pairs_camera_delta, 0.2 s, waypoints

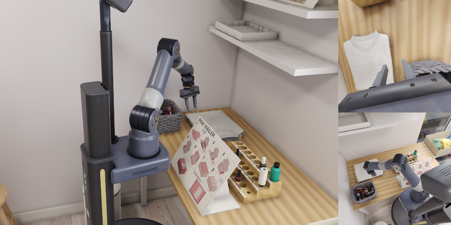R 135 -32 2024, 15 93 34, -87 28 -40, 40. Base. Camera 1034, 4 -90 -44

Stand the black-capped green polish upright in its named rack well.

position x=-20 y=-2 z=+13 rotation rx=-0.1 ry=-8.6 rz=-3.0 | base forward=+0 left=+0 turn_left=+0.0
